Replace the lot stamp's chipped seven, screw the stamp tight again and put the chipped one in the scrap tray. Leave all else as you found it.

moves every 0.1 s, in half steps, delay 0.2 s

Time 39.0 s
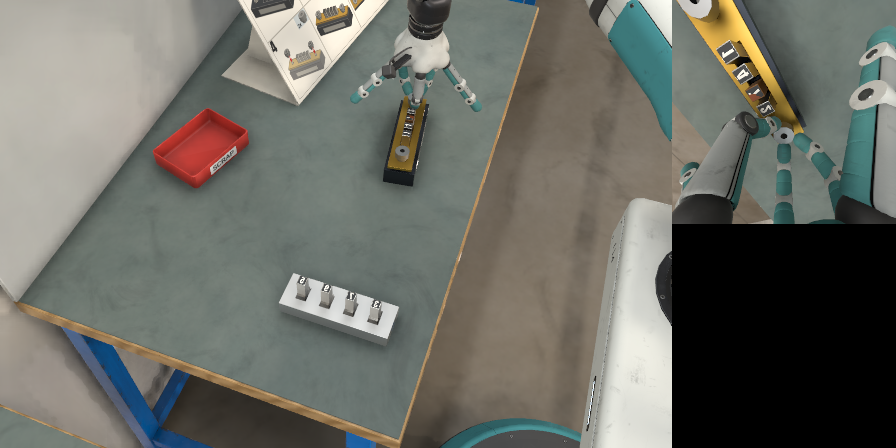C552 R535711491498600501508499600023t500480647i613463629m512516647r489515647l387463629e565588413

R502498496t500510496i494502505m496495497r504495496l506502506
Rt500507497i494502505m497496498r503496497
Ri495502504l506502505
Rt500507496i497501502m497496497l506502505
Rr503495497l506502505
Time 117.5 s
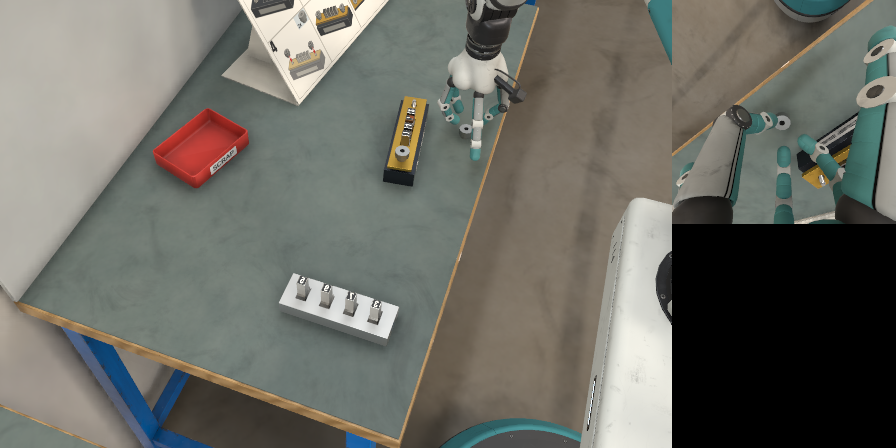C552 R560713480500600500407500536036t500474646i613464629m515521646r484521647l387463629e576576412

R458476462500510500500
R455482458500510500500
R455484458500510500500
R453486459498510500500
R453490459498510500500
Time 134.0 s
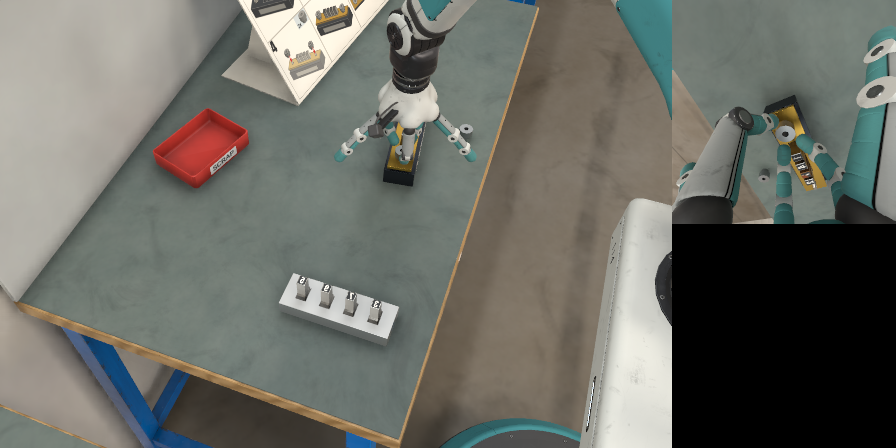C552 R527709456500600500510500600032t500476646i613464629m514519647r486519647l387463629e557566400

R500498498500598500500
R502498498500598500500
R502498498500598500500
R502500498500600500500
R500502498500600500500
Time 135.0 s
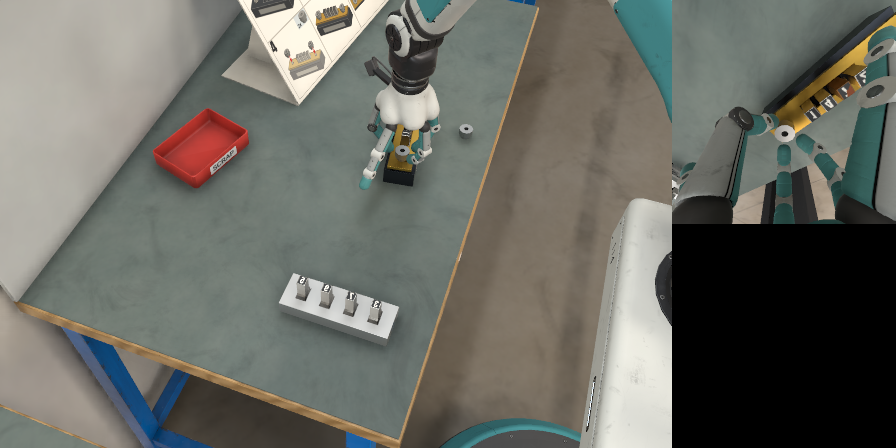C552 R527710456500600500591499459032t500476646i613464629m514519647r486519647l387463629e557567401

R502498498500520500500
hold
hold
Rt500503500m499498500r501498500
Rt500504500
Rt500504500
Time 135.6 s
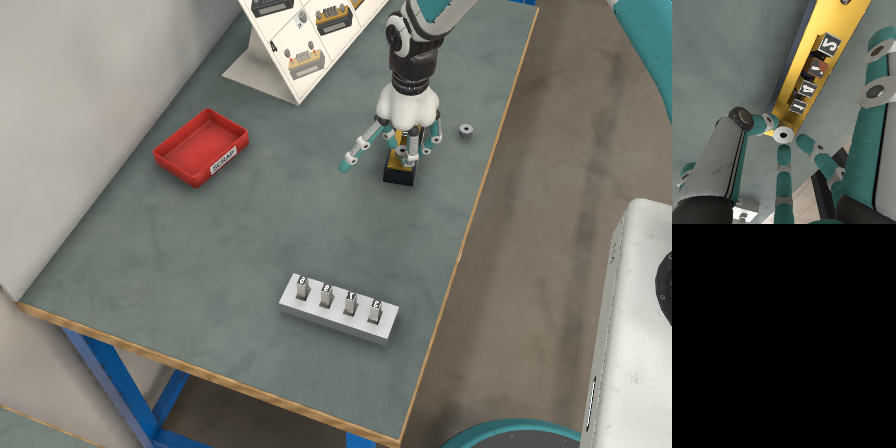C552 R527711456500600499571499430031t500476646i613464629m514519647r486519647l387463629e557567401

Rt500504500m498498500r502498500
Rt500504500
Rt500504500m498498500r502498500
Rt500504500r501498500
Rt500504500m499498500r501498500
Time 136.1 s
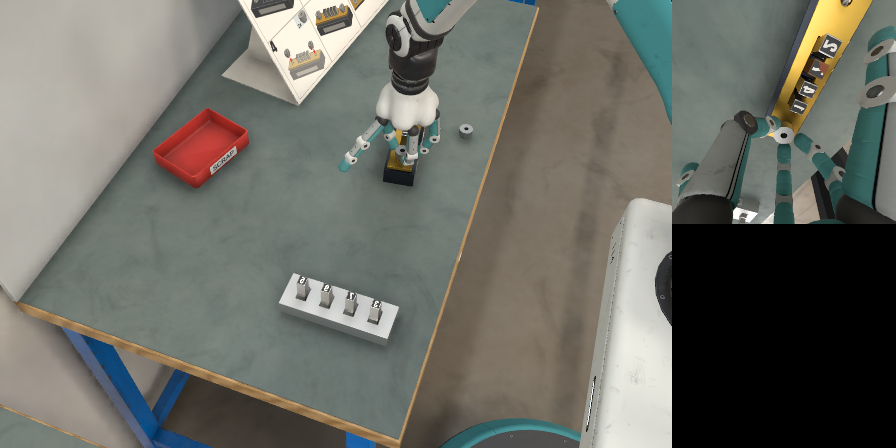C552 R527711456500600499571499430025t500480648i613464629m512517647r488516647l387463629e557567401

Rt500504500m499498500r501498500
hold
Rt500504499m499498500r501498500
Rt500504499
R502502496500492500500
R502502496500458500500m499498500
R502500496500420500500t500504499
R502500496500402500500
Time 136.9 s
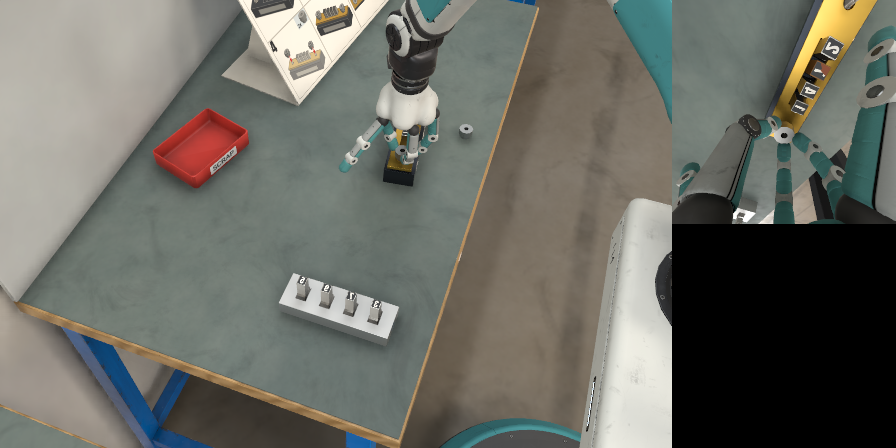C552 R527711456500600500576500435022t500481650i613464629m511515648r489515648l387463629e557567401

R504500496500400500500
R504500498500400500500
R504500498500400500500
R502498498500400500500
R500498498500400500500t500504499
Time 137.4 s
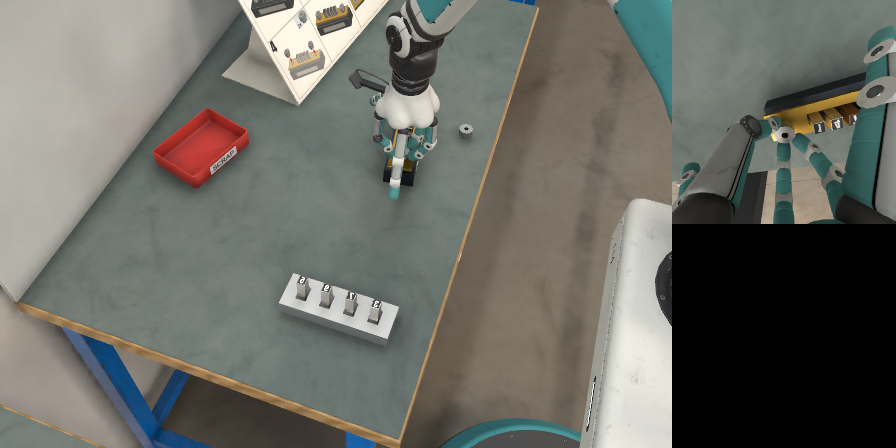C552 R527711456500600500598500520022t500481650i613464629m510516648r489514648l387463629e557567401

R500498498500400500500r501498500
R502498498500402500500m500496499
R502500498500402500500m501495499
R500500498500400500500
R500500498500400500500
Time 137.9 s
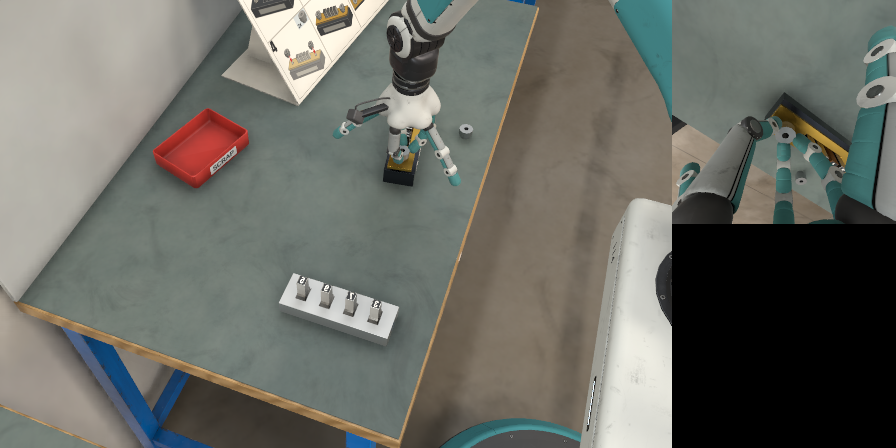C552 R527711456500600500541499591021t500482650i613464629m510517649r489514649l387463629e557567401

R500500498500402500500
R500500496500402500500
R502500496500400500500
R502500496500400500500
R502498496500402500500m499497499
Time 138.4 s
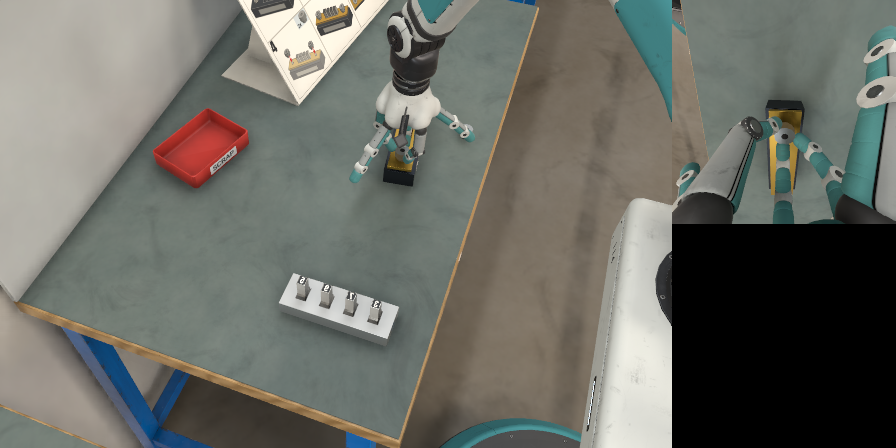C552 R527711456500600501450499586022t500483650i613464629m512516649r487514649l387463629e557567401

R502498496500402500500t500503499
R502498496500400500500m498498499r505498498
R502498496500400500500
R502498496500400500500m498499499r506499498
R500498496500400500500m498499500
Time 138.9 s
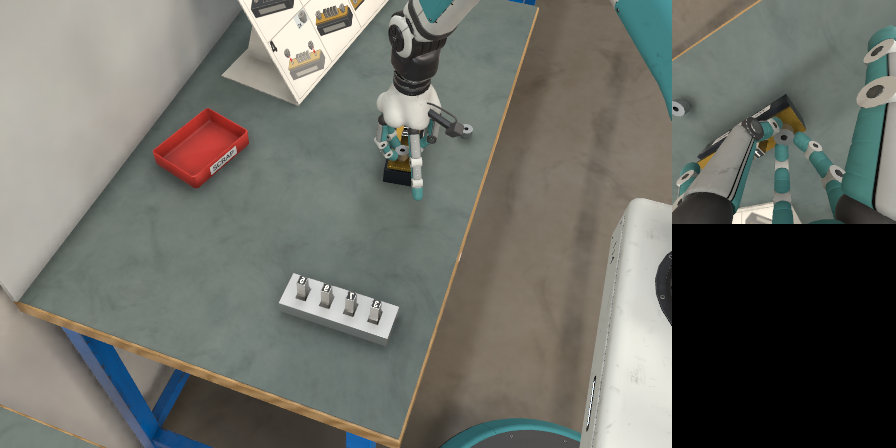C552 R528711456499600500400499509022t500483650i613464629m512516649r486514649l387463629e557567401

R500498496500402500500
R500498496500402500500
R500498496500400500500
R502498496500400500500m499499500
R502498496500400500500r504498499
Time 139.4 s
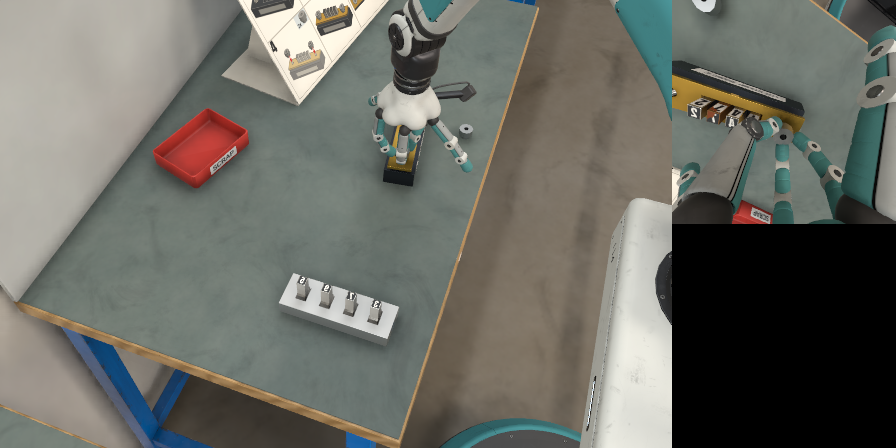C552 R528711456499600500434499425021t500482650i613464629m511515649r487514649l387463629e557567401

R502498496500400500500m499498500
R501498494500408500500
R501498494500444500500r503498498
R502500496500480500500
hold
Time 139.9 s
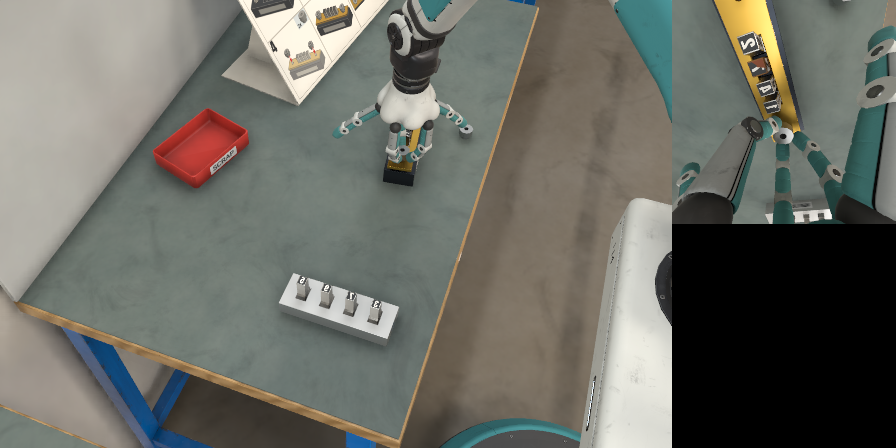C552 R527710456500600499517500401021t500481650i613464629m511514650r487514649l387463629e557567401

hold
R501498494t500503499r502499499
R501498494500508500500t500501500m499500500r501500500
R502496496500544500500t500499500m500501500r500501500
R502496496500580500500m501501500r499501500
R502494496500596500500m501501500
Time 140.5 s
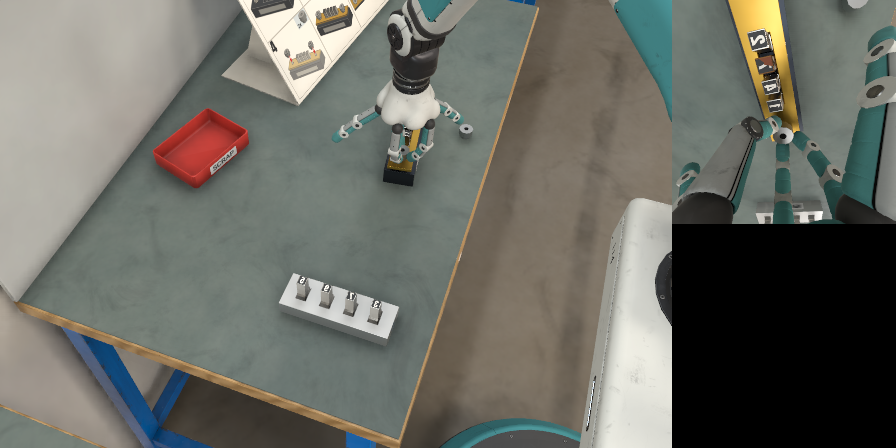C552 R527711456500600500519500402021t500481651i613464629m511514650r487514649l387463629e557567401

R502492496500600500500t500500499m501501500r498501500
R500492498500600500500t500498499m502503500r498503500
R500494500500600500500t500495498m503504499r498504499
R502496500500598500500t500495497m503504498r497506499
R502496498500598500500t500497497m502503497r498504498
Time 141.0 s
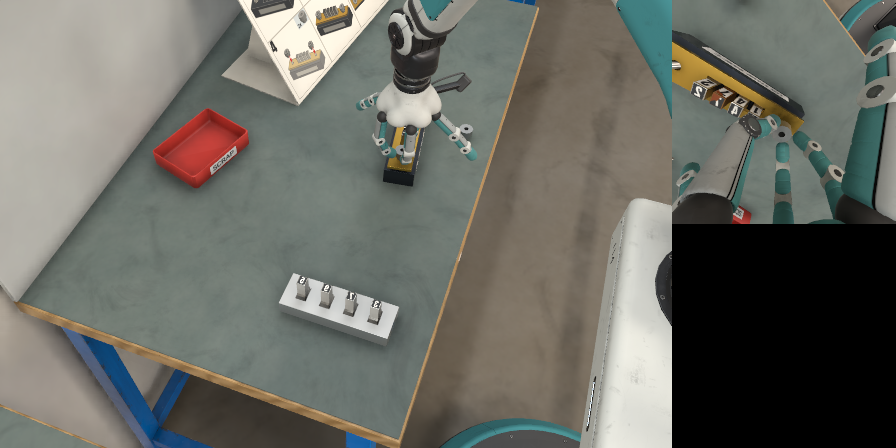C552 R528709455499600500437500422026t500479650i613464629m512516650r486516649l387463629e557566401

R502498498500600500500t500500498m501501498r500502499
R500498498500600500500m500500499r502499499
R500498498500598500500t500502500
R502498498500598500500
R502498500500600502500t500501500
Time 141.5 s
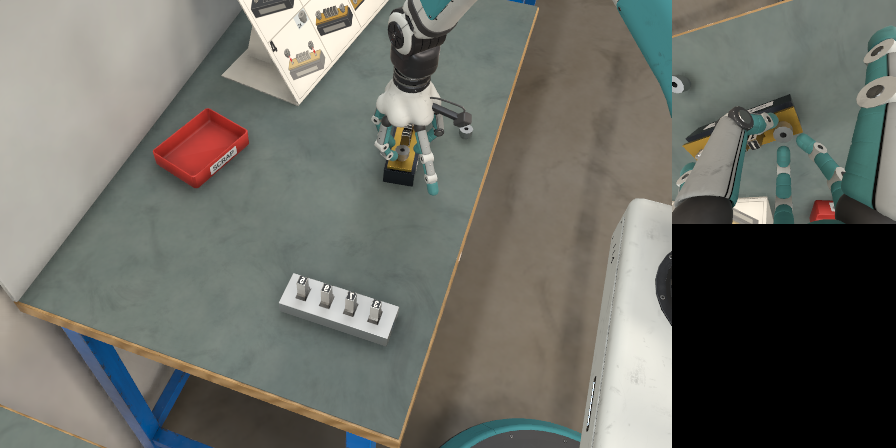C552 R527709456500600500400500506034t500475647i613464629m515519647r485521647l387463629e557566400

R502498500500600502500
R502498498500598500500
R502498498500598500500
R502498498500598500500
R502498498500600500500
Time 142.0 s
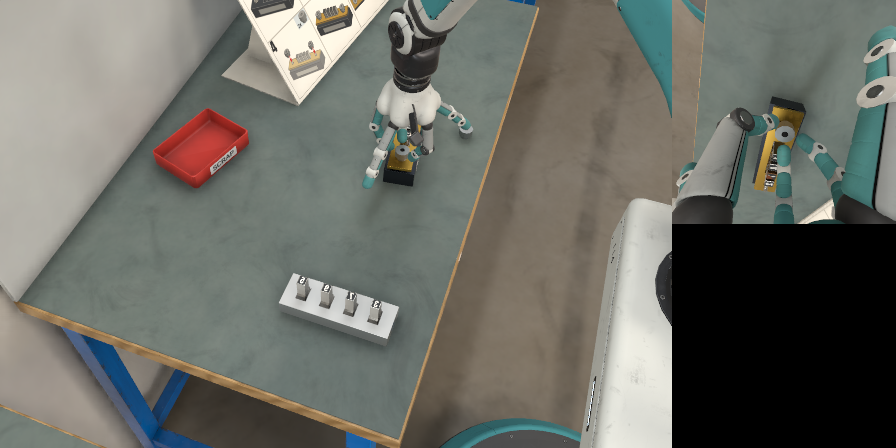C552 R527709456500600500446500584032t500476647i613464629m514519647r486519646l387463629e557566400

R502498498500600500500
R502498498500598500500
R502498498500598500500
R500498498500598500500
R500498498500600500500
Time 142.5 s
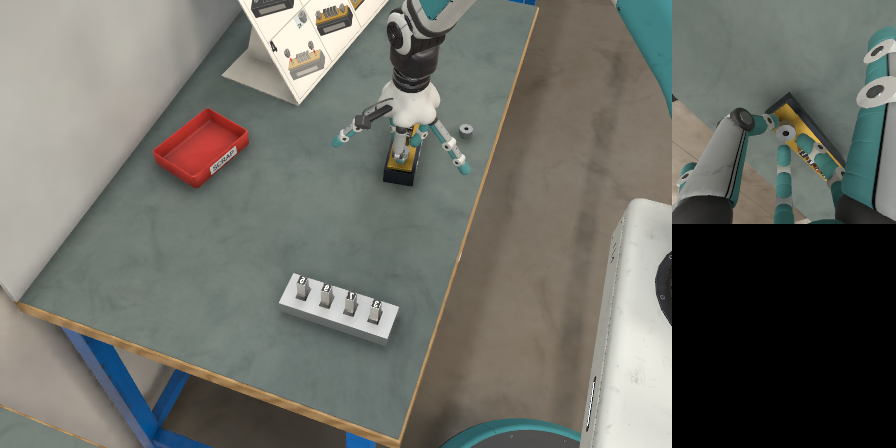C552 R527709456501600500537500593032t500476647i613464629m514519647r486519646l387463629e557566400

R502498498500600500500
R502500498502598500500
R502502498502598500500
R502502498500598500500
R502502498500600500500
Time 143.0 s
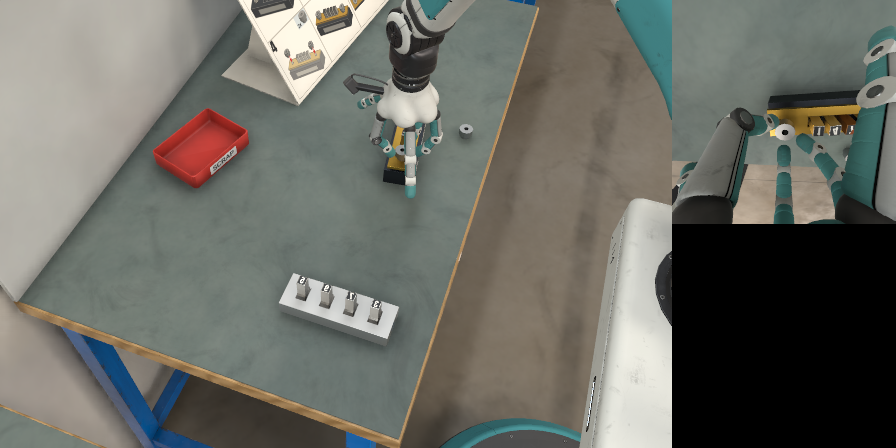C552 R527709456501600500597499524032t500476647i613464629m514519647r486519646l387463629e557566401

R502502498500600500500
R500502498500592500500
R500500498500556500500
hold
R502498498502502500500
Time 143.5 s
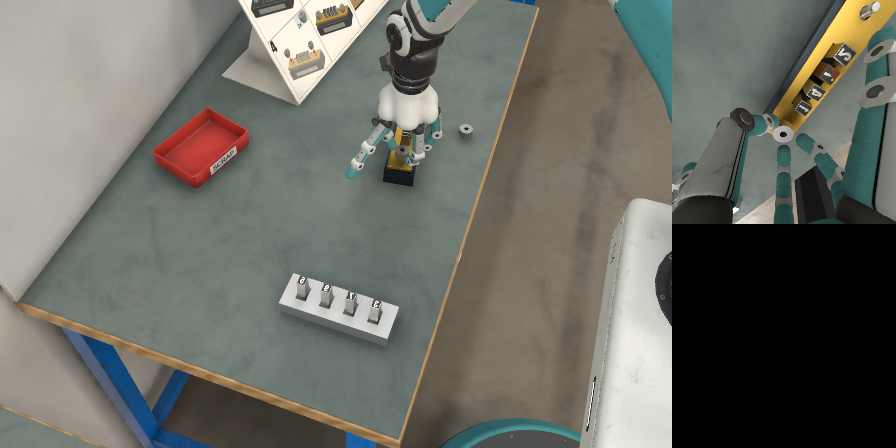C552 R528711456500600499577499436032t500476647i613464629m514519647r486519646l387463629e557567401

hold
R502498498500500500500
Rt500504500m498498500r502498500
hold
Rt500504500
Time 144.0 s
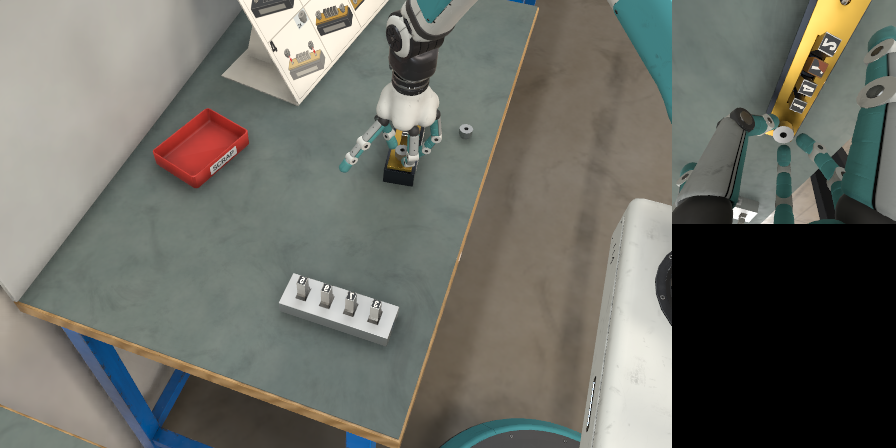C552 R527711456500600499571499430031t500477647i613464629m514519647r486519646l387463629e557567401

Rt500504500m498498500r501498500
Rt500504500r501498500
Rt500504500m498498500r501498500
Rt500504500r501498500
Rt500504499m499498500r501498500
Rt500504499m499498500r502498500
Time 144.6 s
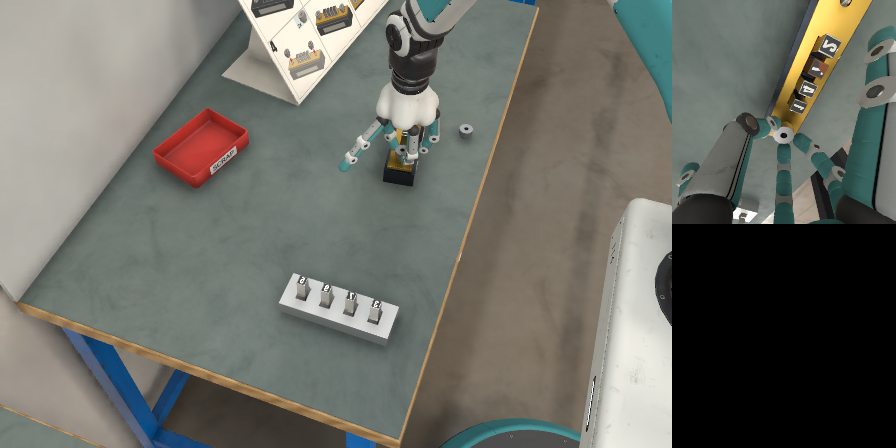C552 R527711456500600499572499430023t500480649i613464629m511516647r488516647l387463629e557567401

Rt500504499
Rm499498500r502498500
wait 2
R504500496500458500500m499498500
R504500496500416500500r501498500
R502500496500402500500
R502500496500400500500
R502500496500398500500
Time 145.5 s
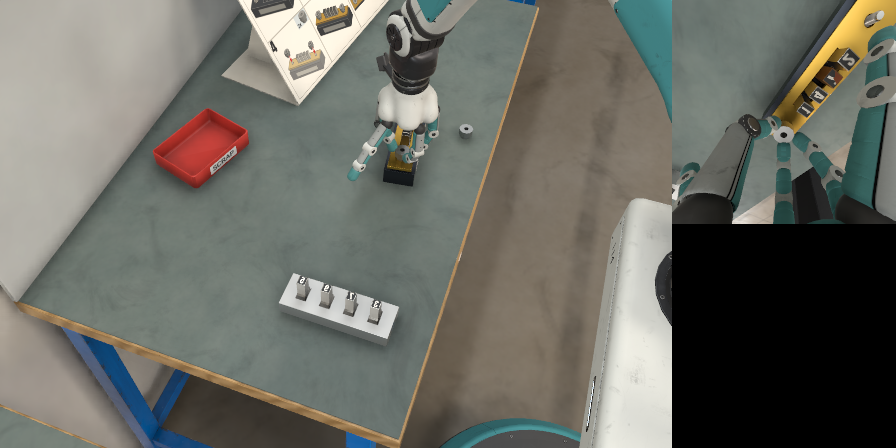C552 R527710456500600500589500455021t500481649i613464629m511515649r489514647l387463629e557567401

R504500498500400500500
R502500498500402500500
R502498498500402500500
R502498498500400500500
R502498498500400500500
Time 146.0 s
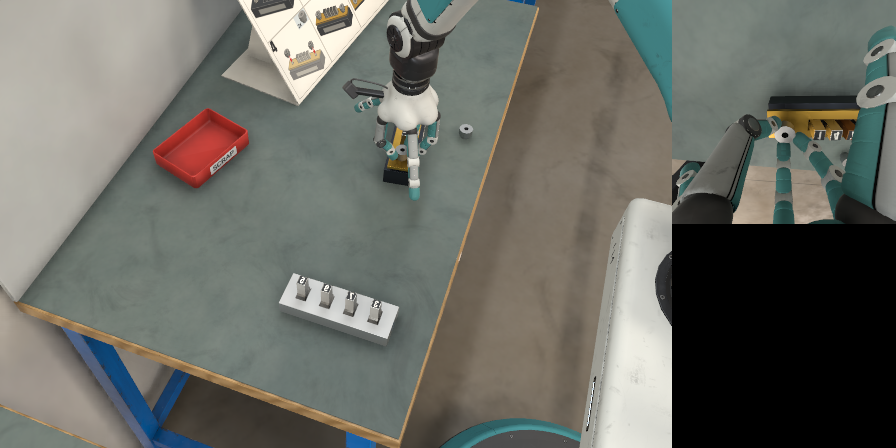C552 R527710456500600500588500547021t500481649i613464629m511516649r490514648l387463629e557567401

R502498498500400500500
R500498498500402500500
R500498496500402500500
R502500496500400500500
R502498496500400500500t500503500
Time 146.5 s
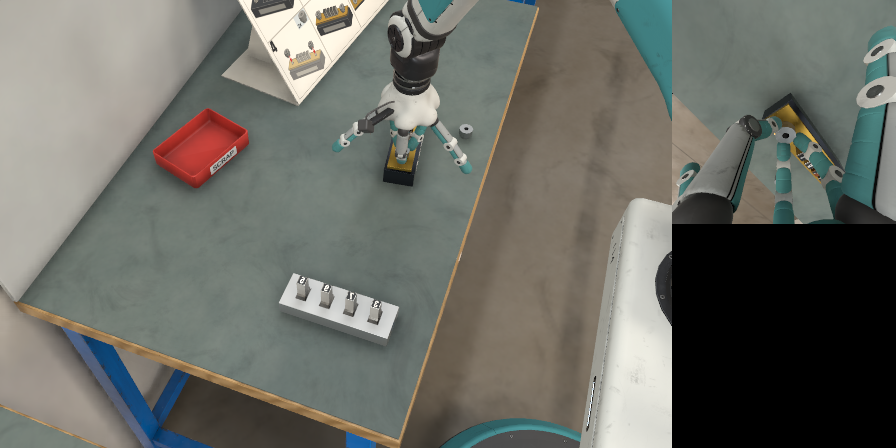C552 R528710456500600501514499599022t500482649i613464629m511517649r489514648l387463629e557566401

R500498496500402500500r503498499
R500498496500402500500
R500500496500400500500
R500500496500400500500
R500500496500400500500t500503499
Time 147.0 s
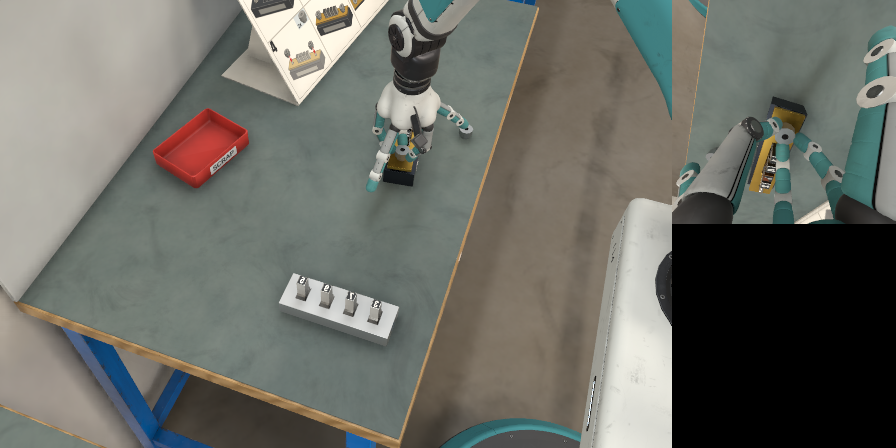C552 R528710456500600501428499569022t500483650i613464629m511517649r487515649l387463629e557566401

R500500496500400500500
R500500496500402500500t500504499
R502500496500402500500m500498500
R502500496500400500500r505499499
R501500494500400500500m499499500
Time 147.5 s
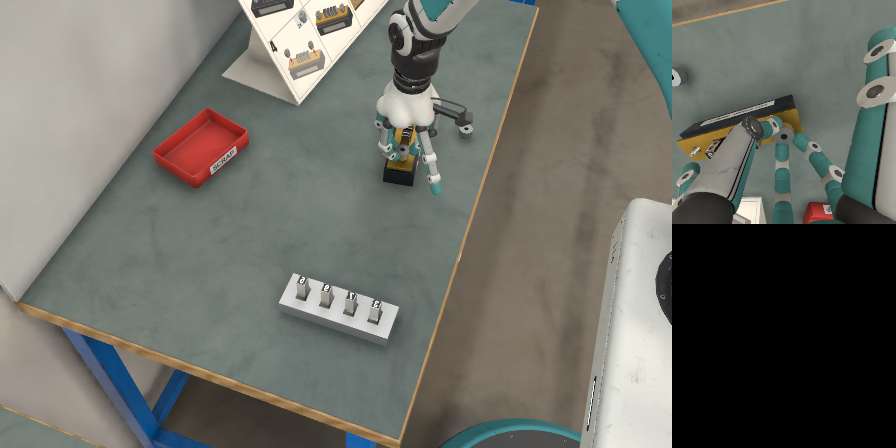C552 R527710456499600500402499481022t500482650i613464629m511516649r487514649l387463629e557567401

R501500494500400500500
R501500494500400500500
R501500494500402500500
R501500494500402498500
R501500494500408498500
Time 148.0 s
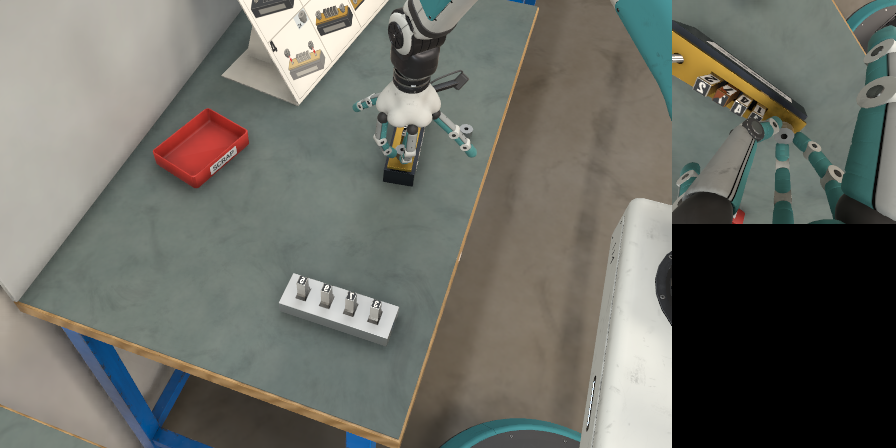C552 R527710456499600500459499409022t500482651i613464629m511516650r487514649l387463629e557567401

R503500494500442500500
hold
hold
hold
Rt500502499r502499499
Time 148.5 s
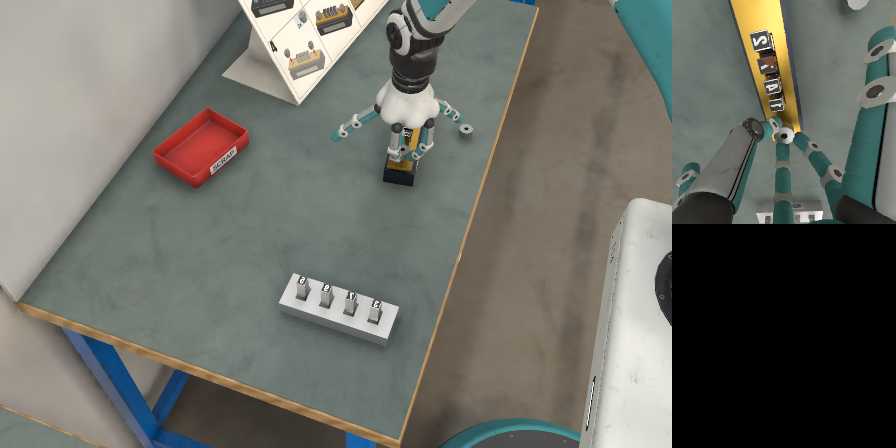C552 R527710456500600500520500402021t500482651i613464629m511516650r488514649l387463629e557567401

R504500496498508500500t500499500m500500501r500499500
R504498496498542500500m500501500r500501500
R504496496500580500500m501501500r500501500
R502494498500596500500t500500499r499502500
R500492498500600500500t500500499m502502500
R500492498500600500500t500496498m503504499r497504499
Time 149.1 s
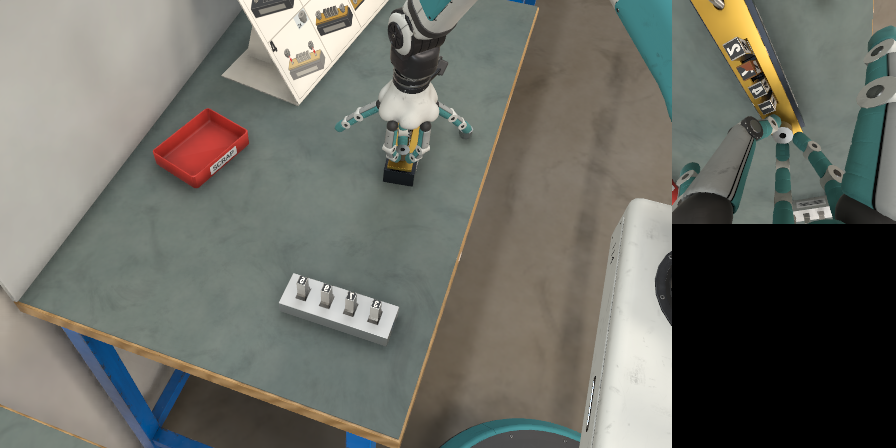C552 R528710456499600500489500401024t500480651i613464629m511516650r487515649l387463629e557566401

R502494498500598500500t500494497m503504498r497505498
R502496498500598500500m503504498r497506498
R500496498500600500500t500498498m501502499r499503499
R500498498500600500500t500501499m500500499r501500499
R502498498500598500500t500502499m499499499
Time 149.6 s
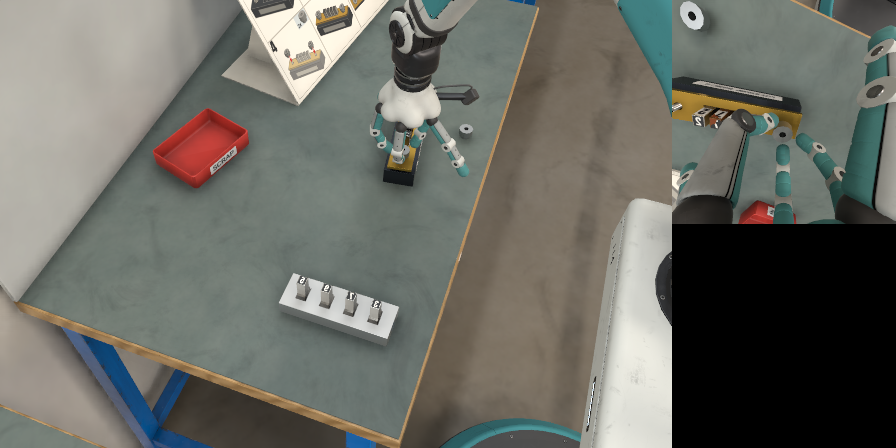C552 R528709456499600500413499451034t500475648i613464629m514520648r484519647l387463629e558565401

R502498498500598500500r502498499
R502498498500600500500
R500498498500600500500m500499500r501499500
R500498498500598500500
R500498498500598500500
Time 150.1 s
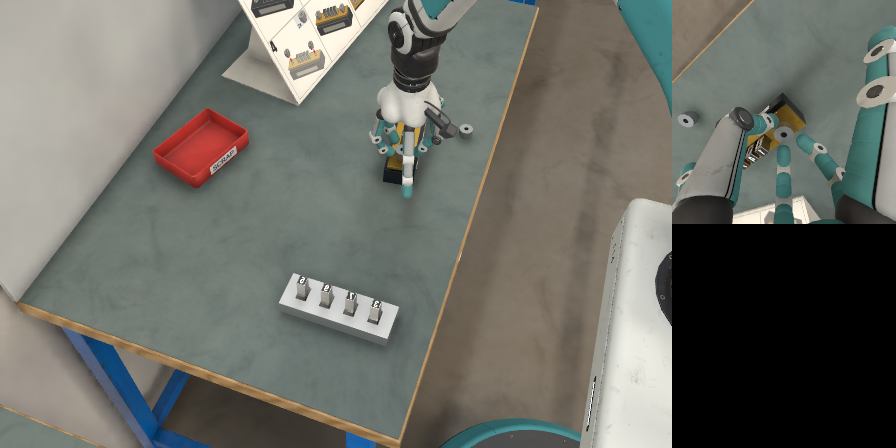C552 R527709456500600501409500542032t500476647i613464629m514520647r485519646l387463629e557565400

R502500500500600500500
R502498500500600500500
R502498498500598502500
R502498498500598502500
R502498498500598500500
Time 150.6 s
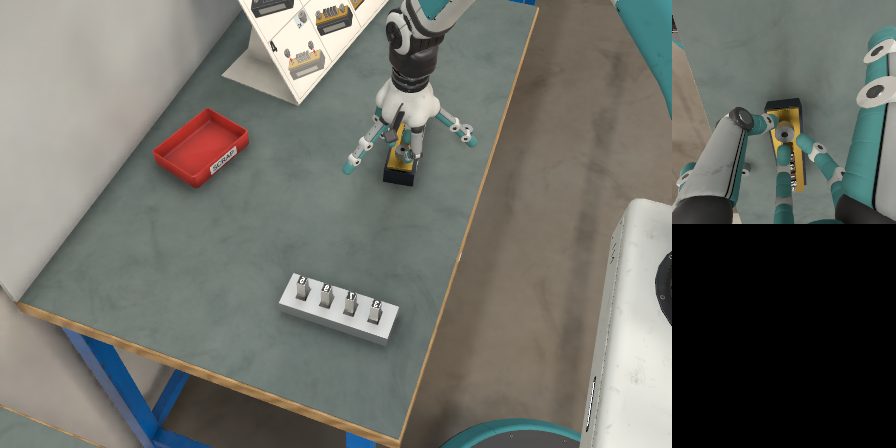C552 R527709456501600500482500598032t500476647i613464629m514519647r486519647l387463629e557566400

R502496498500598500500
R502498498500600500500
R502498498500600500500
R502498498500598500500
R502500498500598500500
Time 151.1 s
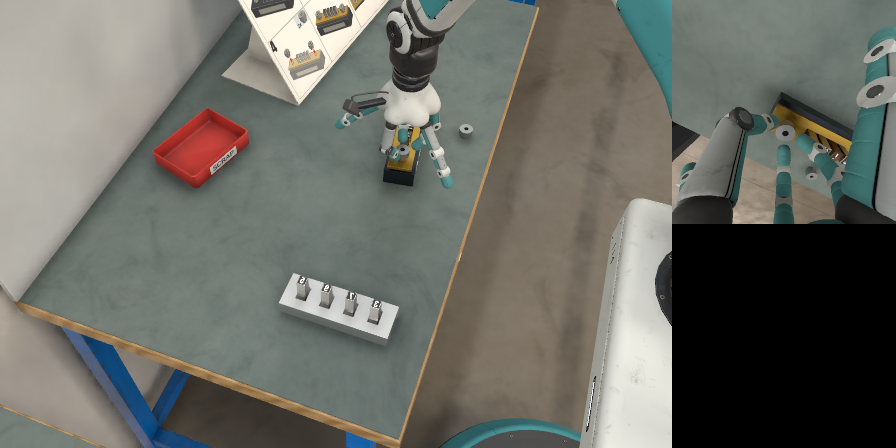C552 R527709456500600500569500572032t500476647i613464629m514519647r486519647l387463629e557566400

R502502498500600500500
R502502500502600500500
R500502500502598500500
R500502498500598500500
R502502498500592500500
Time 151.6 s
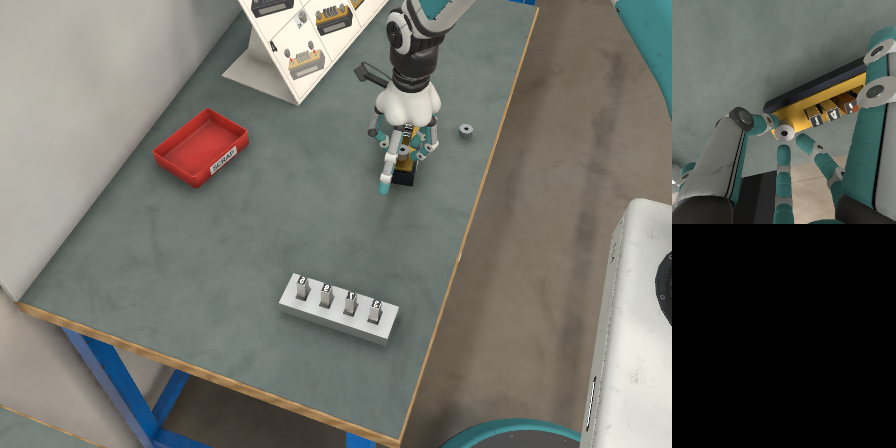C552 R527710456500600500599500486032t500476647i613464629m514519647r486519647l387463629e557566401

R502500498500558500500
hold
hold
R502498498
Rt500503500m498498500r502498500
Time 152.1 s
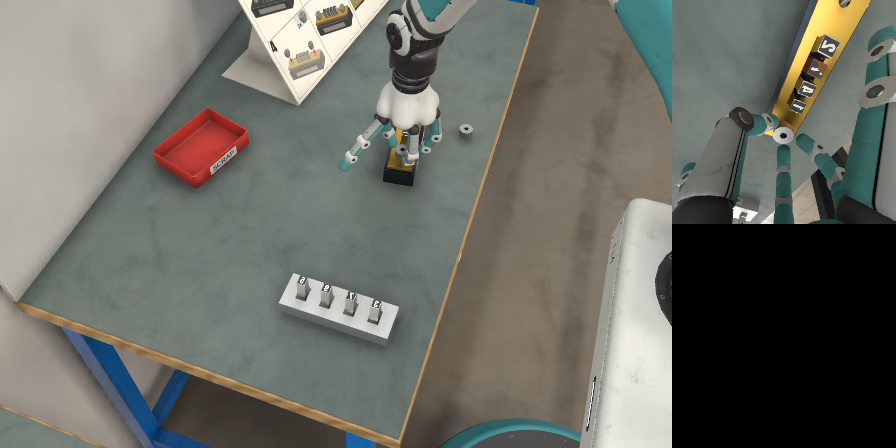C552 R527710456500600499571499430032t500476647i613464629m514519647r486519647l387463629e557567401

Rt500504500
Rt500504500
Rt500504500m498498500r502498500
Rt500504500
Rt500504500m499498500r501498500
Rt500504500m499498500r501498500
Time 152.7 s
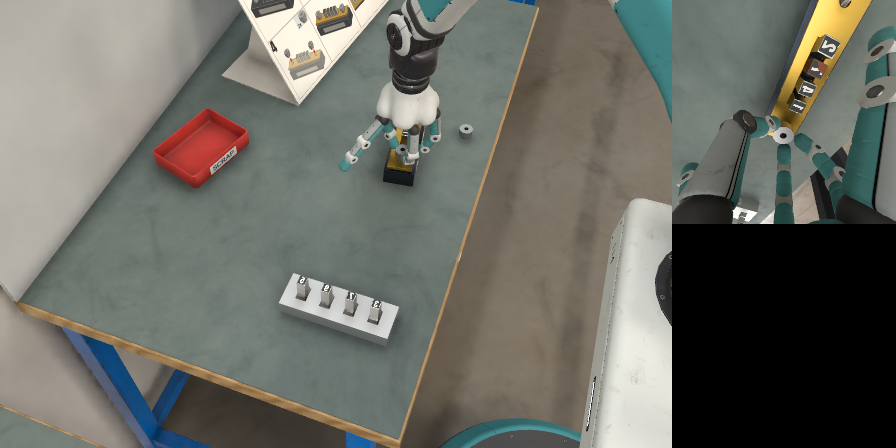C552 R527710456500600499572499430026t500480647i613464629m512517647r488517647l387463629e557567401

Rt500504500m499498500r501498500
Rt500504499
Rt500504499
Rt500504499m499498500r501498500
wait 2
R502500496500458500500
R502502496500416500500
R502502496500402500500
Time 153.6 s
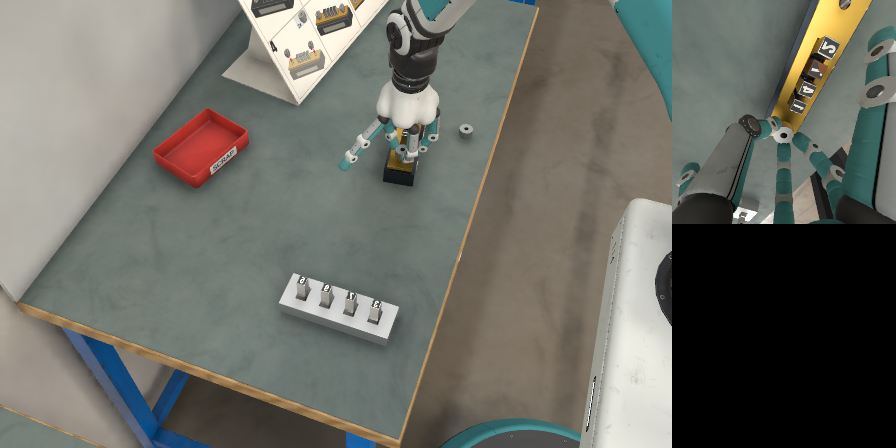C552 R527710456500600500575500433021t500481649i613464629m511515648r489515648l387463629e557567401

R502500496500400500500
R504500496500400500500
R504500498500400500500
R502500498500402500500
R502500496500402500500
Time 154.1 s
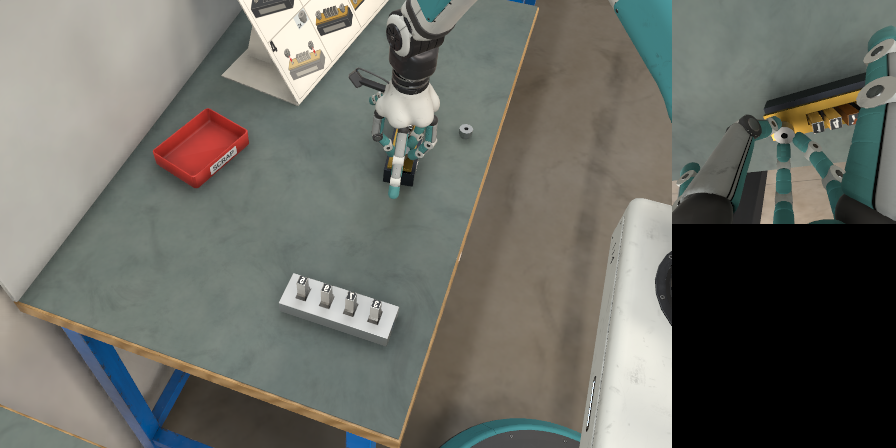C552 R527710456500600500598500520021t500481649i613464629m511515648r489515648l387463629e557567401

R502500496500400498500
R502500498500400500500
R502500498500402500500
R502500498500402500500
R502500498500400500500m499497499
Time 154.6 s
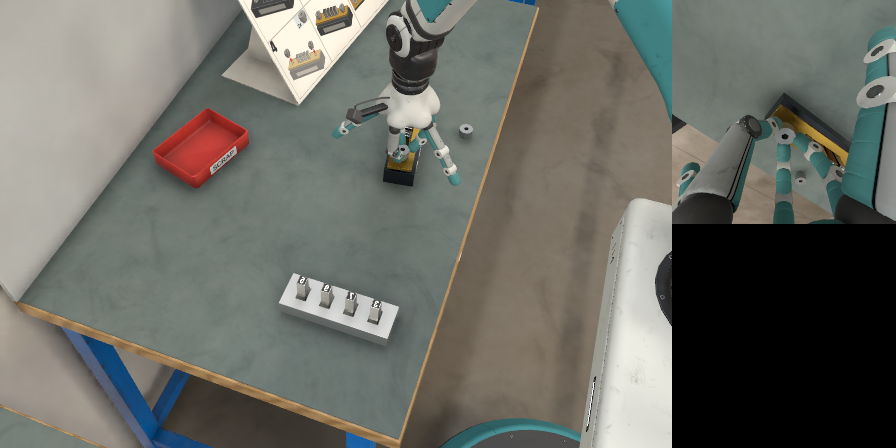C552 R527710456500600500541500591021t500482649i613464629m511516648r489515648l387463629e557567401

R502498498500400500500t500503500
R502498498500402500500r502498499
R502498498500402500500
R500498498500400500500
R500500496500400500500
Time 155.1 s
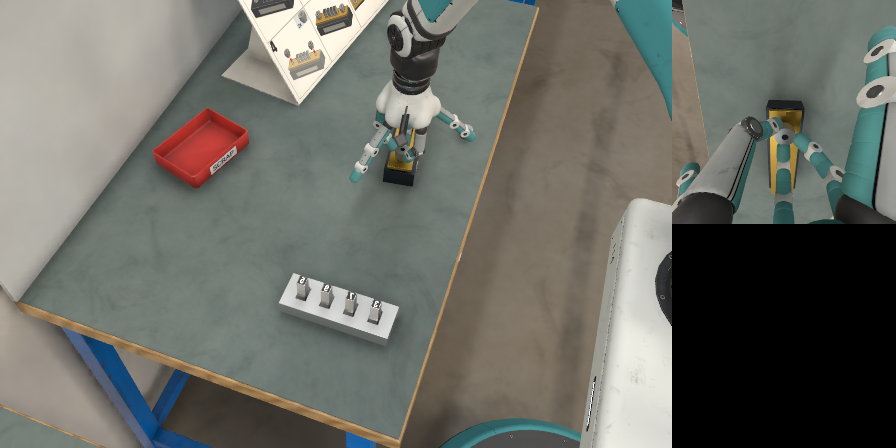C552 R527710456500600501450499586022t500483650i613464629m511517649r488515648l387463629e557566401

R500500496500402500500
R502498498500402500500t500503499
R502498498500400500500
R500498496500400500500t500504499
R500498496500400500500m499498499
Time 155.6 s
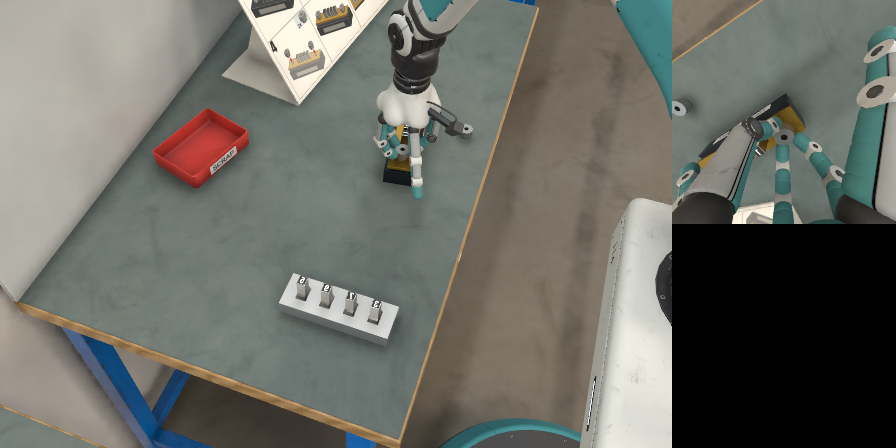C552 R528710456500600500400500510022t500483650i613464629m511516648r487515648l387463629e557566401

R502498496500400500500r504499499
R502500496500402500500
R499500494500402500500
R499500494500400500500
R501500494500400500500
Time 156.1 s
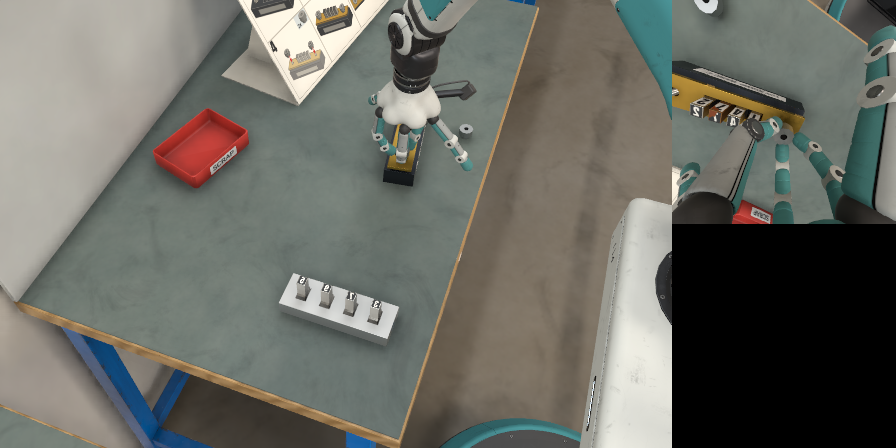C552 R528710456500600500434500425022t500483651i613464629m511516648r486515648l387463629e557567401

R501500494500400500500
R501498494500408500500
R501496494498444500500
R501492494498480500500
R503492494
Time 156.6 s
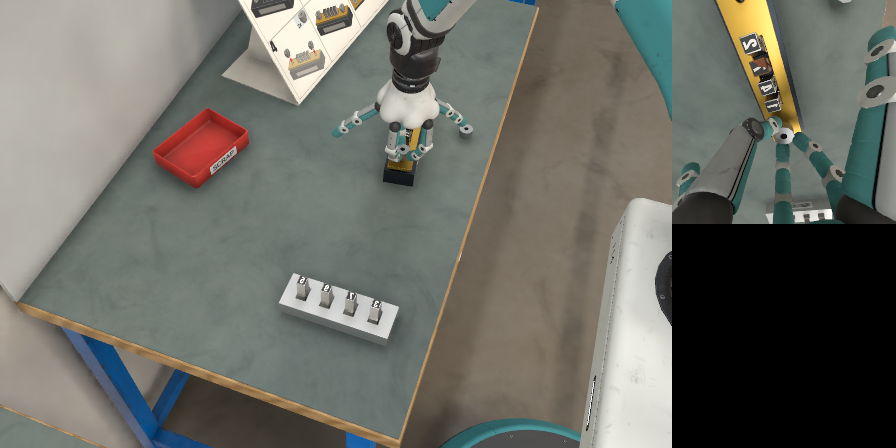C552 R527710456500600500517500401022t500482651i613464629m511515648r487515648l387463629e557566401

hold
Rr501499500
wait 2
Rt500503499r500499500
R502496496500508500500t500501500r500500499
R502496496500544500500t500499500m500501500r500501500
R500496496500582500500m501501500
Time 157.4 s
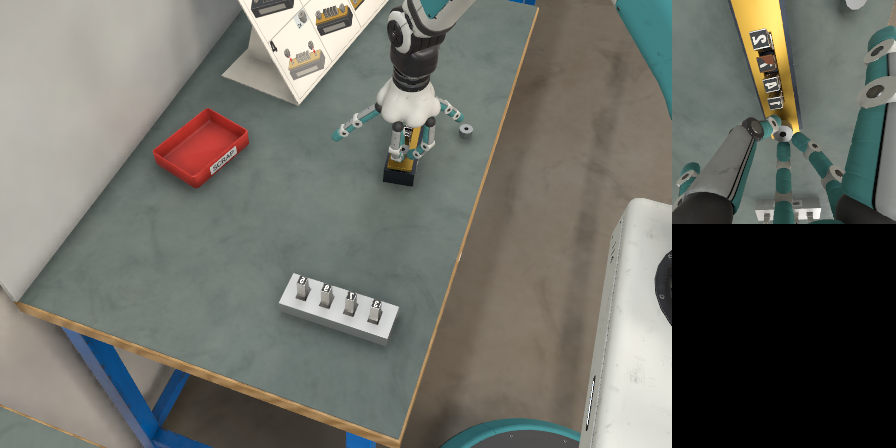C552 R527709456500600499521499402022t500480652i613464629m511514648r488515649l387463629e557566401

R502496498500596500500t500500499m502502500r499502500
R502496498500598500500t500500499m502502500
R502496498500600500500t500496498m503504500r497504499
R502496498500600500500t500494497m504506500r496505499
R502498498500598500500t500496496m504506499r496505499
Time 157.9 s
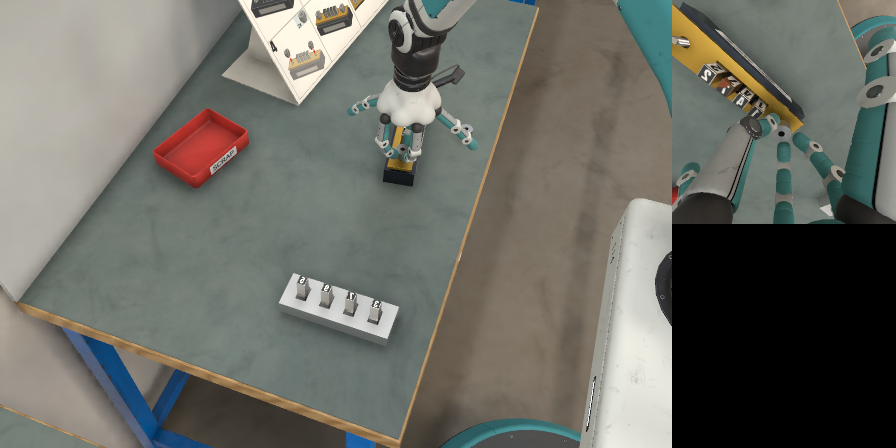C552 R528709455499600499453499412025t500478651i613464629m512516648r488516648l387463629e558566401

R500498498500598500500t500500497m502503499r498503499
R500498498500600498500t500502498m500500499r500500499
R502498500500600498500r502498500
R502500500500598500500t500502500m498498500
R502500498500598500500t500501500
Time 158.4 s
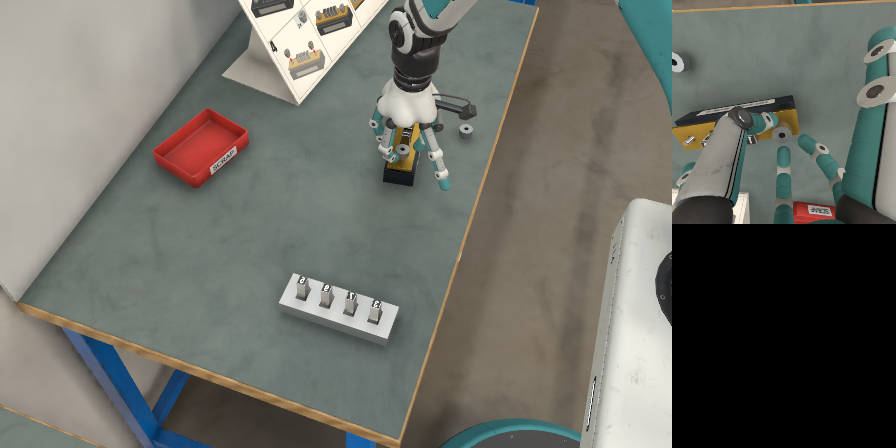C552 R528709455500600500401500487036t500475647i613464629m515521647r484521647l387463629e558565400

R502498498500600500500m499499500
R500498500502600500500
R500498498502598500500
R502498498500598500500
R502498498500598502500
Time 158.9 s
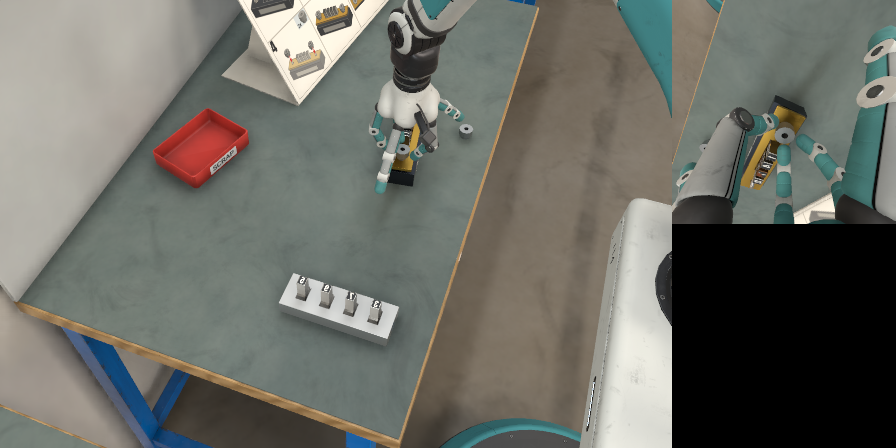C552 R527709456500600501432500573031t500476647i613464629m514519646r486519647l387463629e557565400

R502500498500600502500
R502500498500600500500
R502500498500598500500
R500500498500598500500
R500500498500600500500
